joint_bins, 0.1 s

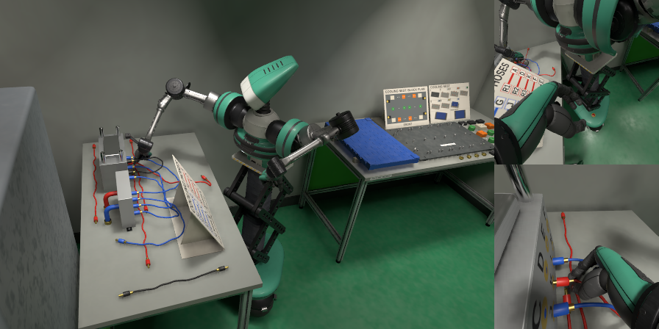R joints -51 120 12 95 -103 74 12, 382 -568 908, 34 -35 -87, -84 -52 -12, 3, tips 12 31 124, 23 45 124, 6 52 126, -10 41 61, -21 40 55. L joints -2 132 0 117 -20 88 94, 250 293 1143, -35 20 -92, 32 94 8, 29, tips 15 -25 124, 24 -69 125, 7 -68 125, -10 -40 66, -21 -39 60. Torso joints 321. Base. Camera 1330 957 2093, -65 -51 -56, -65 75 8

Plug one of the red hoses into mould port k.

127 129 129 127 129 128 128 0 128 128 128 128 128 128 128 128 128 128 128 128 128 128 128 128 128 128 128 128 128 128 78 128 128 128 128 128 128 128 128 128 128 128 128 128 128 128 128 128 128 128
